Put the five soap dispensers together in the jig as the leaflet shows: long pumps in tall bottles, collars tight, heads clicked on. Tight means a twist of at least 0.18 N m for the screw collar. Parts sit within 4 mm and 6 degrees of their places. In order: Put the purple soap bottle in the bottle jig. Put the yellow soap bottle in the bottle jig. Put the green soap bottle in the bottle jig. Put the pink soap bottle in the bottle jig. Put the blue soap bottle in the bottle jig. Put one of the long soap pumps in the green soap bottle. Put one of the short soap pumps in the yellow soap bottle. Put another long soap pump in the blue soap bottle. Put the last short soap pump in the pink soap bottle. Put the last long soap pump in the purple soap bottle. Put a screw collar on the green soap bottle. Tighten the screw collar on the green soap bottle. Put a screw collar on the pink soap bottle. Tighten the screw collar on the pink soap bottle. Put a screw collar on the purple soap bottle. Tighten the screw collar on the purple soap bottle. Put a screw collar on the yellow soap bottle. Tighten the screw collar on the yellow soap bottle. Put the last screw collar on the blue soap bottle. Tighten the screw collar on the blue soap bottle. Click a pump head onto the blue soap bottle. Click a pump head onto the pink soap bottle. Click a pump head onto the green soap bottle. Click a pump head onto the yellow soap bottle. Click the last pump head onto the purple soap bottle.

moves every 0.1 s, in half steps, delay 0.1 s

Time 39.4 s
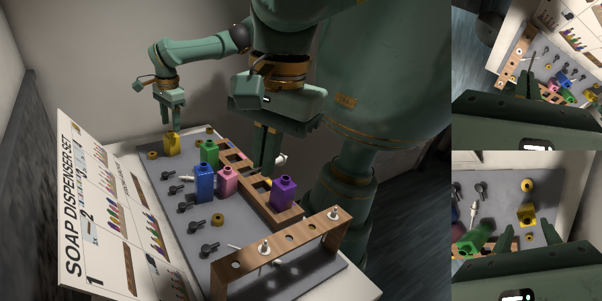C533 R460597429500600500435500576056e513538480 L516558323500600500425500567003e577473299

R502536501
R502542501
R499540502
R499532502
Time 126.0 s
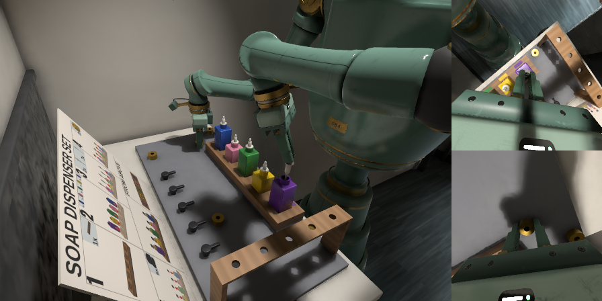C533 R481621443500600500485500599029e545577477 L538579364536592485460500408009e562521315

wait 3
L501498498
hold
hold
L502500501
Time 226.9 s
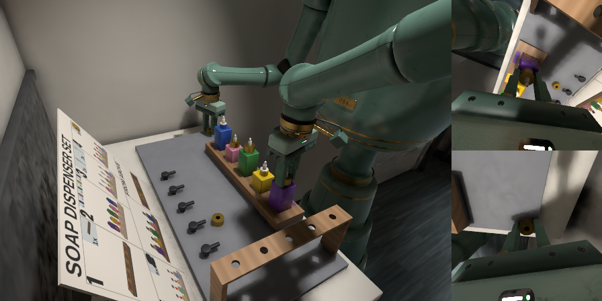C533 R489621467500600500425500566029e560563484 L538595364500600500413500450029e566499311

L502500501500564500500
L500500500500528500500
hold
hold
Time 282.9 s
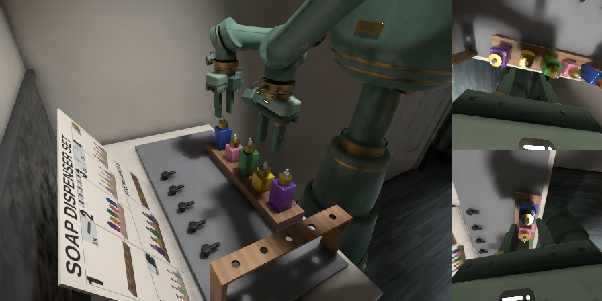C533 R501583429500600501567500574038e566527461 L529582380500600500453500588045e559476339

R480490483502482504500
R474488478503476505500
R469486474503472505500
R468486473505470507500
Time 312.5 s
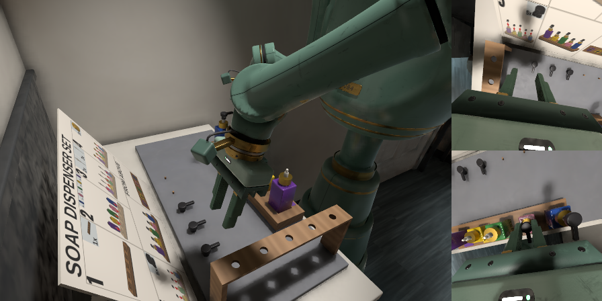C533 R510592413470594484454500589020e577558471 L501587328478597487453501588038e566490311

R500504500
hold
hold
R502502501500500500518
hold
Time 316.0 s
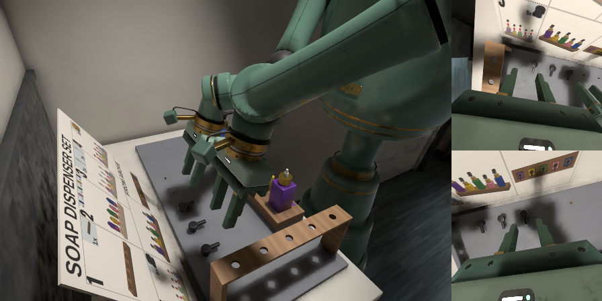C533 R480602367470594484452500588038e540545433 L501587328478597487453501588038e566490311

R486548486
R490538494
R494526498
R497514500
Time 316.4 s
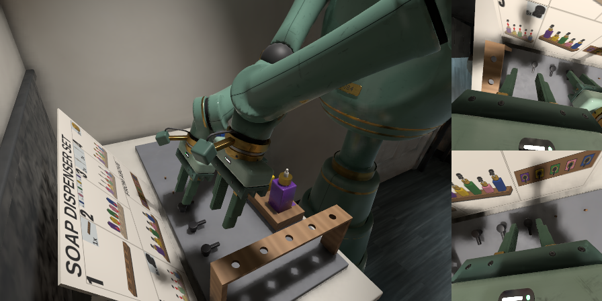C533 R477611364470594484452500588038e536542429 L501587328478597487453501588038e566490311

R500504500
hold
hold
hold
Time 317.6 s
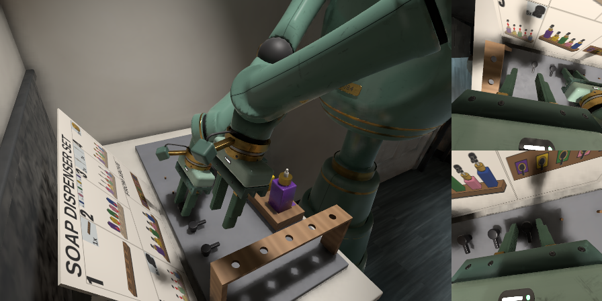C533 R477620364470594483452500588038e534538425 L501587328478597487453501588038e566490311

hold
hold
R502500501500500500462
hold
hold
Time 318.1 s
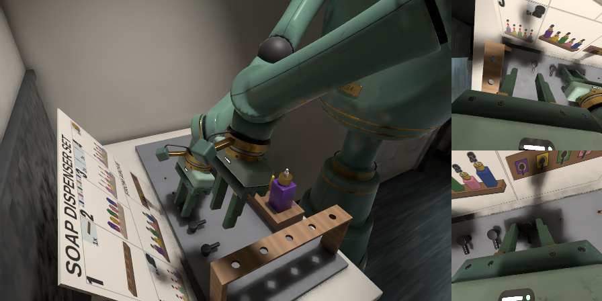C533 R477620364470594483452500588020e534538425 L501587328478597487453501588038e566490311

hold
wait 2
R500490500
R503478500
R504462501
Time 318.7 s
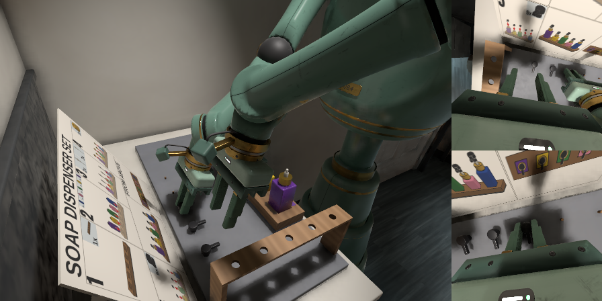C533 R477619364470594483452500588020e535539427 L501587328478597487453501588038e566490311

R506450502
R514442512500502500500
R526436522e531534537
R532430530
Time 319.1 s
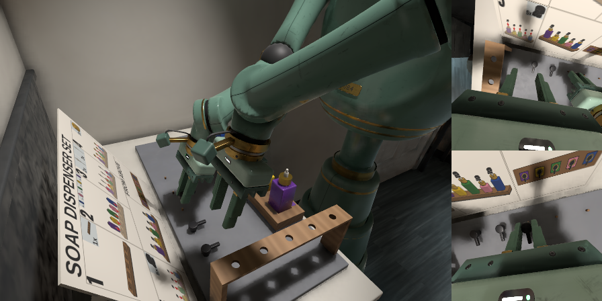C533 R479608366470594483453501588020e540546433 L501587328478597488453501588038e566490311

R537428531
R540426534501502498500
R542426533
R542430533503504500500e542516509
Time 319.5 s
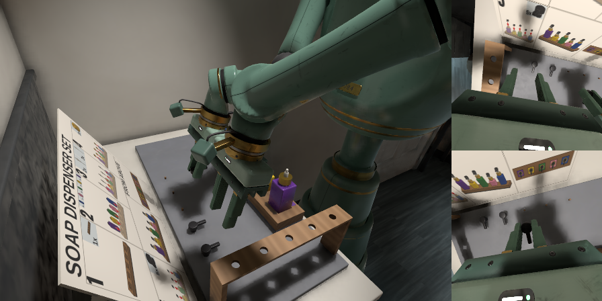C533 R486594371470594483453501588020e547550438 L501587328478597487453501588038e566490311

R544438537e533514517
R555458544e537518531
R565478550e546520542
R571490552e550520550
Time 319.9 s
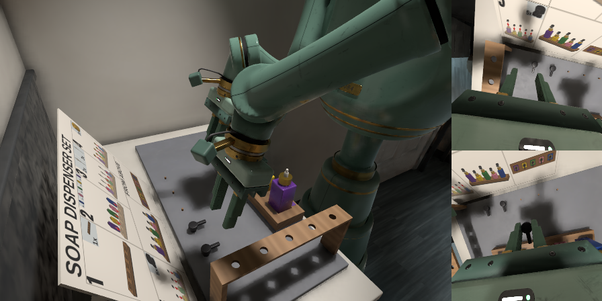C533 R497581381469594484454500589020e558555444 L501587328478597488453501588038e566490311

R572492551
R565496547
R556500539
R545506530
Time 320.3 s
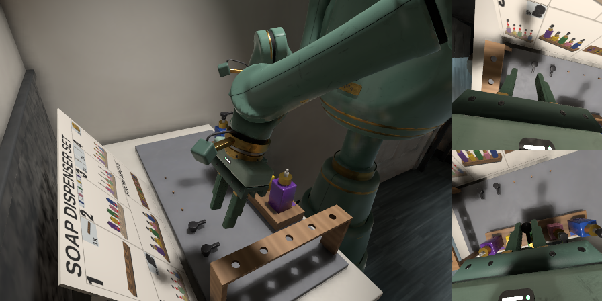C533 R510580390469594484454500589020e567557451 L501587328478597487453501588038e566490311

R539512522
R530514517
R522512514
R513506506
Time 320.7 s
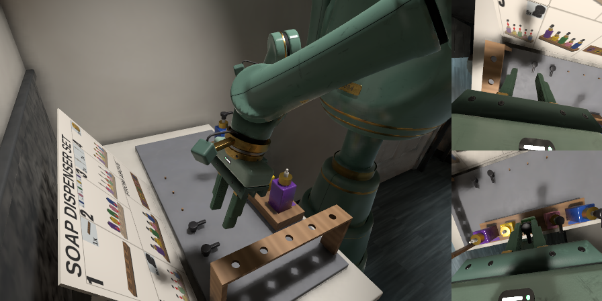C533 R518582396469594485454500589020e575558459 L501587328478597487453501588038e566490311

hold
hold
R500500500
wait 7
R500502500
R500504500
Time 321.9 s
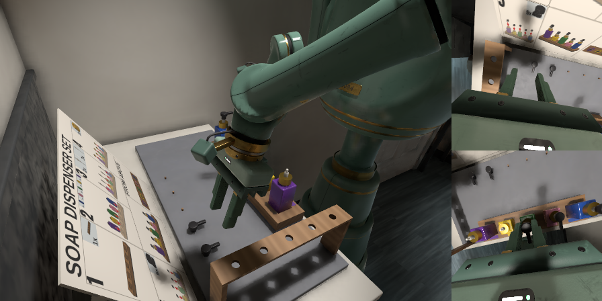C533 R519583396470594485454500589020e575558459 L501587328478597487453501588038e566490311

R500508500
R502508501
R502508501
R500508500
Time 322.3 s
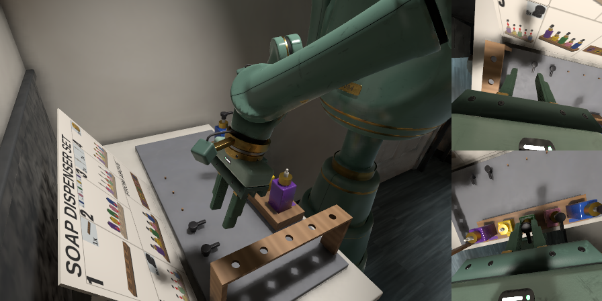C533 R519584396469594484454500589020e575558460 L501587328478597487453501588038e566490311

R500508500
hold
hold
R502508501
R502510501
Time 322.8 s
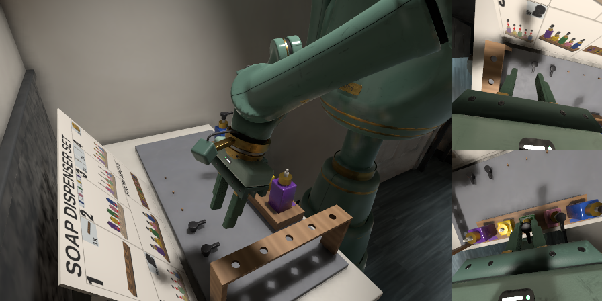C533 R519584396469594484454500589020e575558461 L501587328478597487453501588038e566490311

R502514501
R502514501
R500514500
R499512502
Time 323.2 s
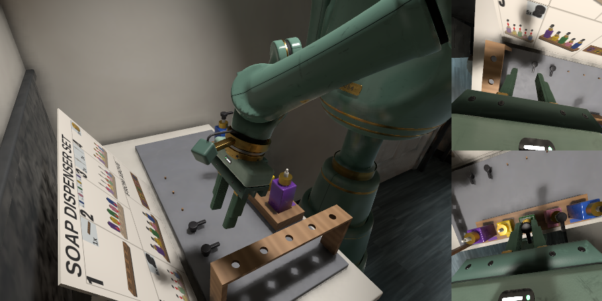C533 R519586396469594484454500589020e574558461 L501587328478597487453501588038e566490311

R500514503
R502516501
hold
hold
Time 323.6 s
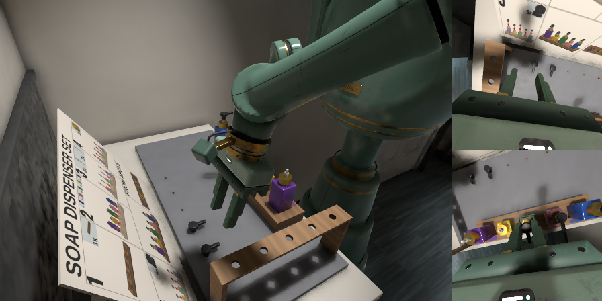C533 R519586396468594484454500589020e574558462 L502587328478597487453501588038e566490311

hold
R500512500
R500506500
R500504503
R500500503
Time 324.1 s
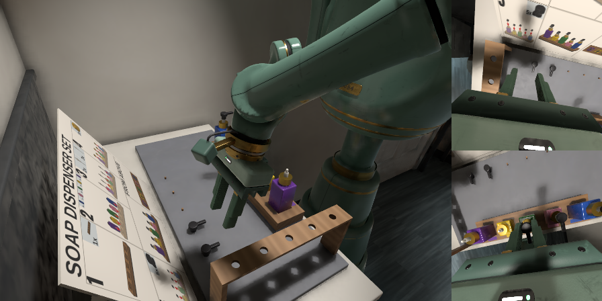C533 R519586396469594484454500589020e574558461 L501587328478597487453501588038e566490311

R502498501
R500496500
hold
hold
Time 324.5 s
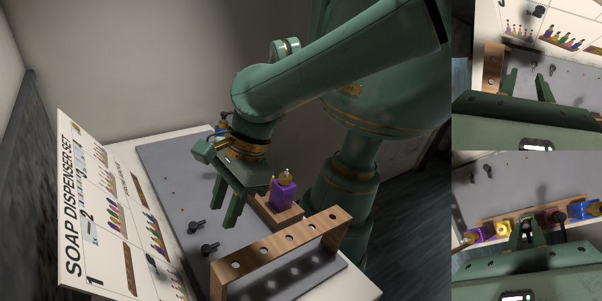C533 R519585396470594485454500589020e575558461 L501587328478597487453501588038e566490311

hold
R501500498
R501502498
R502504501
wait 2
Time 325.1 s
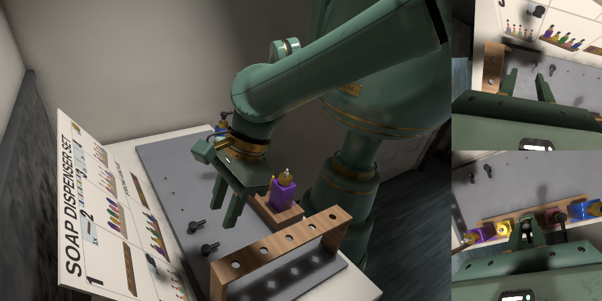C533 R519586396469594484454500589020e575558461 L501587328478597487453501588038e566490311

R500502500
hold
hold
R502502501500500500518
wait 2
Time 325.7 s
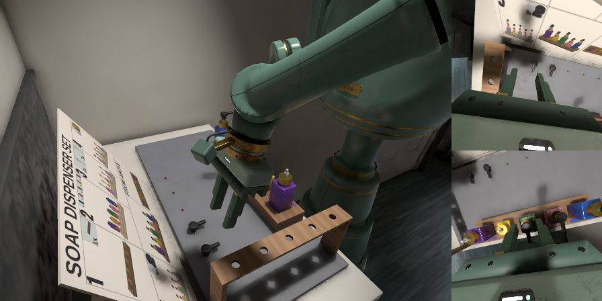C533 R519586396469594484454500589038e575558461 L501587328478597487453501588038e566490311

R500500500
R500498500
R500492500
R499480502
R500466500
R499456502e499500476
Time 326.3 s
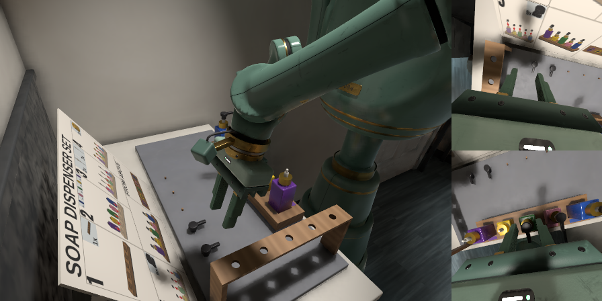C533 R519583396469594484454500589038e576558459 L501587328478597487453501588038e566490311

R485458503e480500480
R466468503500498500500
R441480505
R424490506500498500500
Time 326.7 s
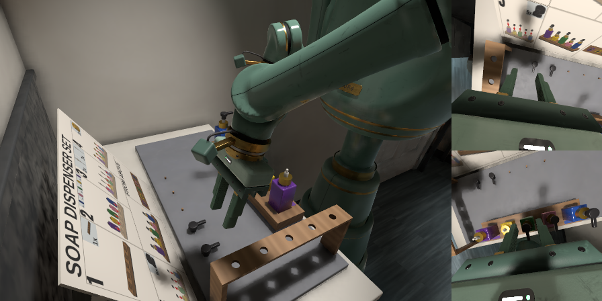C533 R514576396470594484454500589038e570558454 L501587328478597487453501588038e566490311

R415496507500498500500e433494496
R416500510500498500500
R417506514
R419512515
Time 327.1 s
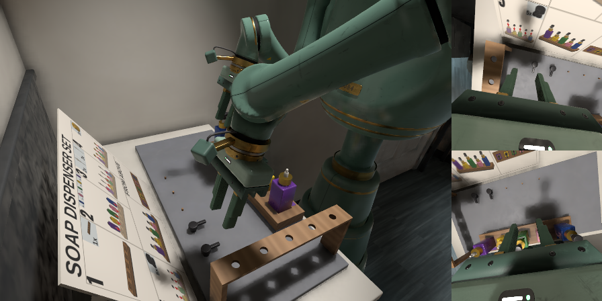C533 R497575398470594484452500588038e557556453 L501587328478597487453501588038e566490311

R417512514
R422512512
R433510511
R447508510
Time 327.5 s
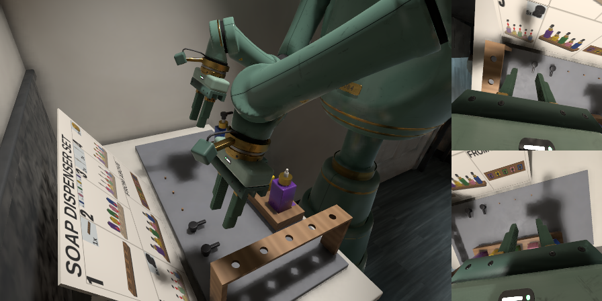C533 R480578401471594484452500588038e545553455 L501587328478597487453501588038e566490311

R462506507
R475504505
R487502502
hold
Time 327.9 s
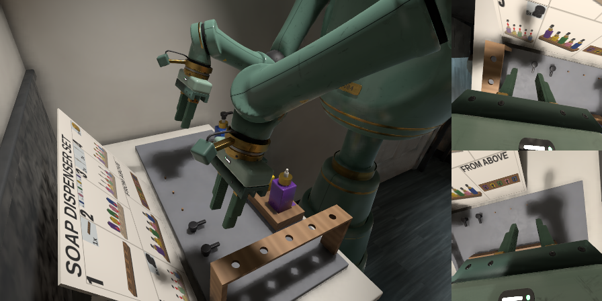C533 R472579402470594484453500588038e540552456 L501587328478597487453501588038e566490311

hold
hold
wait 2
R500498500 L500498500
R500496500e496512499 Le504504493
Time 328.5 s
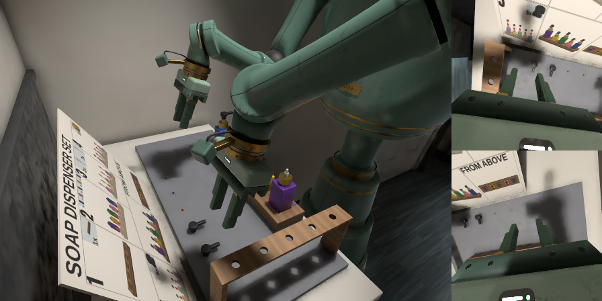C533 R472580402470594484452500588038e540552456 L501587328478597487453501588038e566490311

Re494522495 L500496500e502506488
Re495530488 Le503506487
Re497532482 L500496500e502504488
Re497536479 Le502508488
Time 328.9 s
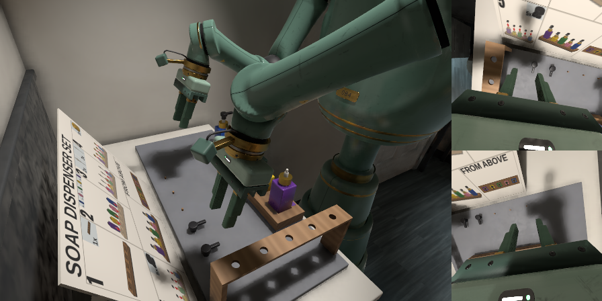C533 R472579402470594483452500588038e539557454 L501587328478597487453500588038e567492309

Re497538476 Le503510487
Re496536473 Le503510487
Re498534472 Le502510488
R502500501e498530475 L500500500e502508491
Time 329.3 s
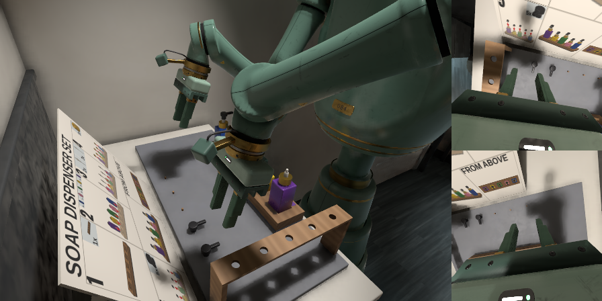C533 R472579402470594483452500588038e539563450 L501587328478597487453500588038e567494307

Re498526477 Le501508493
R500500500e498518480 Le502506494
L500500500
hold
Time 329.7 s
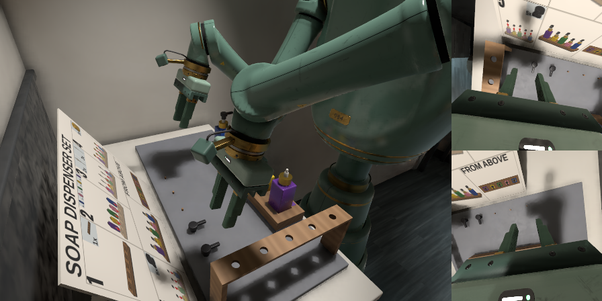C533 R472579402470594483452500588038e538569445 L501587328478597487453500588038e567495305

hold
R502502501
hold
hold
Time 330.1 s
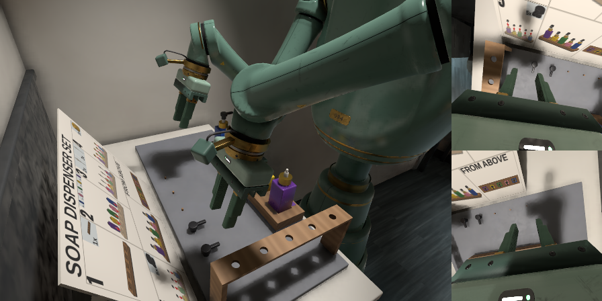C533 R472579402470594484452500588038e538569445 L501587328478597487453501588038e567495306

L498504506
L491510514
L486520522
L478528532
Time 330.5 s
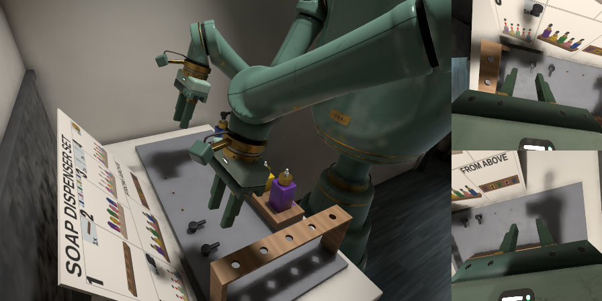C533 R472579402470594484453500588038e538569445 L500590331478597488453501588038e565498308

L472536539
L466540547
L463544550
L463546550
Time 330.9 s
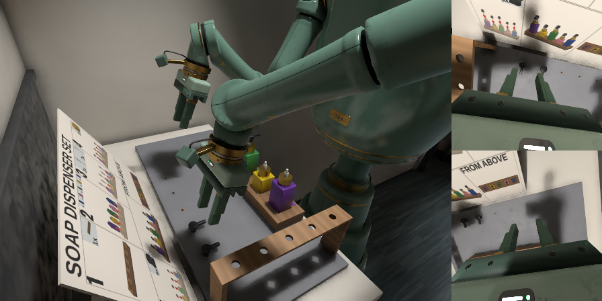C533 R472580402470594484453500588038e538569445 L493598340478597488452501588038e559506318

L471544544
L476542535500500503500
L482540524
L487540518
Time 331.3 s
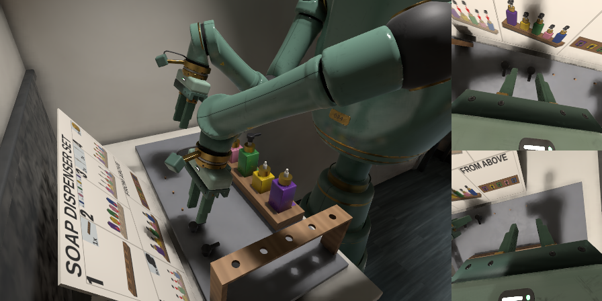C533 R472580402470594484453500588038e538569445 L487607347478597488452500588038e556516329

L491532514
L494522508
L497510503
hold
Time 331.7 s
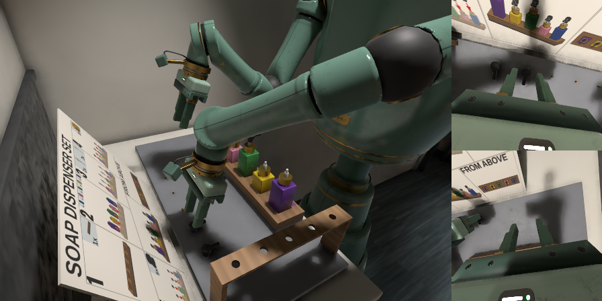C533 R472580402470594484453500588038e538569445 L486612349478597488452500588038e555521334

L500500500
hold
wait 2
L500508500
L500518500
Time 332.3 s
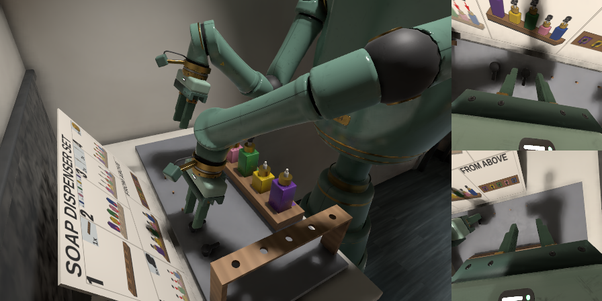C533 R472580402470594484453500588038e538569445 L486613349477597488453500588038e555521334

L500524500
L500526500
L502524501
L502520501
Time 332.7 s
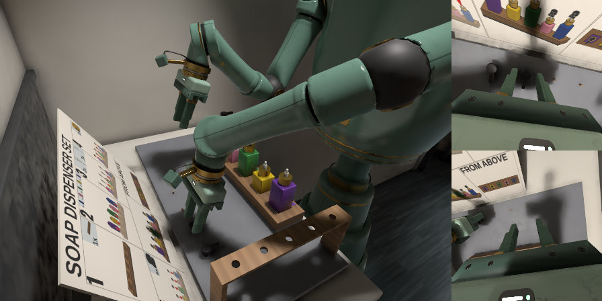C533 R472580402470594484453500588038e538569445 L486618349478597488453500588038e556526338

hold
L500502500
L500500500
hold
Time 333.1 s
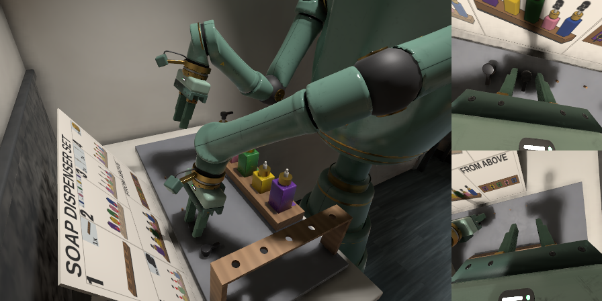C533 R472580402470594484453500588038e538569445 L485620349477597488453500588038e556528339

L500500500500500500462
hold
hold
hold
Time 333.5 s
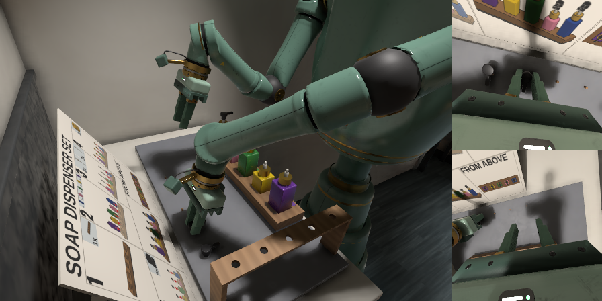C533 R472580402470594484452500588038e538569445 L485620349477597488453500588020e557528339

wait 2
L503488500
L503476500
L503460503
L506450505
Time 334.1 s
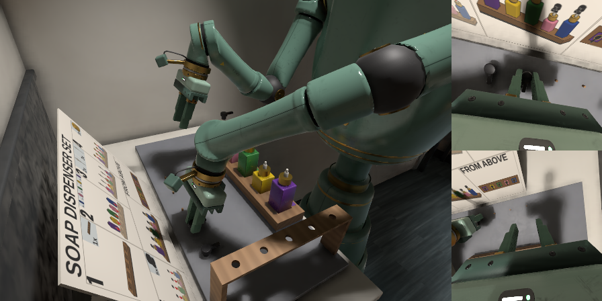C533 R472580402470594484452500588038e538569445 L486617349477597488452500588020e556523336

L520440514
L535436527
L545434533501502498500
L551432538
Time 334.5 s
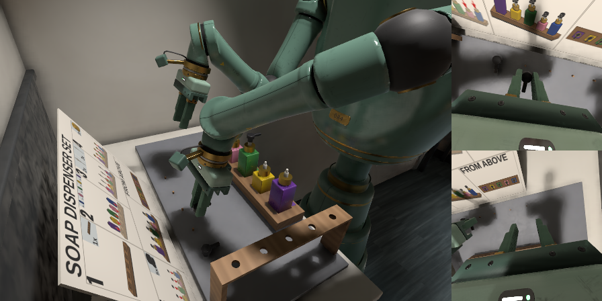C533 R472580402470594484452500588038e538569445 L490604353477596488453500588020e555510328

L552432541500502497500
L553436542498502499500
L561452546
L569472548
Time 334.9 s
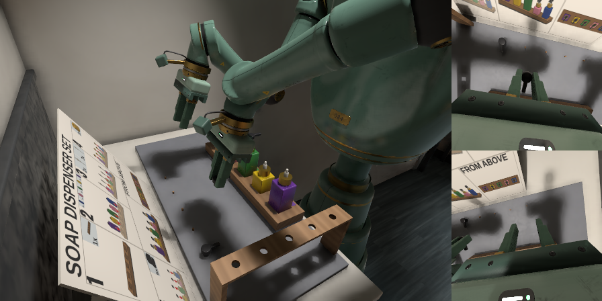C533 R472580402470594484452500588038e538569445 L501591361476596488454500589020e556497324

L574486552
L574492552
L566494548
L560496543
